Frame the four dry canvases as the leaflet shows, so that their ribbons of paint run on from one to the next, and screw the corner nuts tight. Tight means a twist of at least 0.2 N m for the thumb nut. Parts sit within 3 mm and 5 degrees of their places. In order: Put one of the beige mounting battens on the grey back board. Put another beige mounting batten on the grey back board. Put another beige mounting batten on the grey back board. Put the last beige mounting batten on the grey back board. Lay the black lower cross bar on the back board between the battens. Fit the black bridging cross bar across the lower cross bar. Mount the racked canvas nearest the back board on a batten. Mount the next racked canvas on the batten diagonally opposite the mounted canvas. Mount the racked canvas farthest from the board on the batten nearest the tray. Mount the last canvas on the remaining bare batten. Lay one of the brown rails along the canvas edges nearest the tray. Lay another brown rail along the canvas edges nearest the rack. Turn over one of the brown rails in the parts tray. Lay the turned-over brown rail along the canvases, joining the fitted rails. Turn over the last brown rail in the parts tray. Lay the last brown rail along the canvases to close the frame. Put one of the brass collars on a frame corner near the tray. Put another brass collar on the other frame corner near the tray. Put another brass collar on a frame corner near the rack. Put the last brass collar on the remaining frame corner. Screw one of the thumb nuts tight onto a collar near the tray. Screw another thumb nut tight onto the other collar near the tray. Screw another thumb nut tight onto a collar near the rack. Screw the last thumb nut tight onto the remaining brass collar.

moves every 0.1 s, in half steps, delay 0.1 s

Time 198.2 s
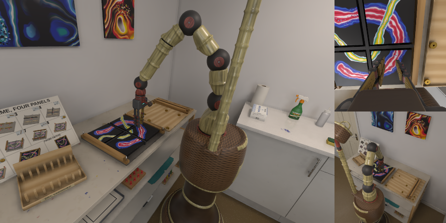C527 R470643484500600500551500586035e530488470

R582496590
R581498591
R579498592
R581498591
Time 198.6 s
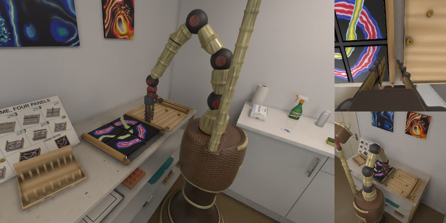C527 R486643501500600499551501586035e538486478

R581496591
R583498591
R583498591
R582496592
